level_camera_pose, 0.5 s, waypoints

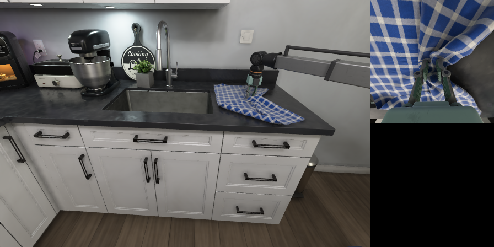R 402 381 999, 0 100 4, 100 0 -6, 20. Base. Camera 1314, 0 50 87, 100 -1 0
R601595500500600504600500494020 B500500500

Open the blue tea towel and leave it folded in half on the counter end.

R607597499500600504600500494048
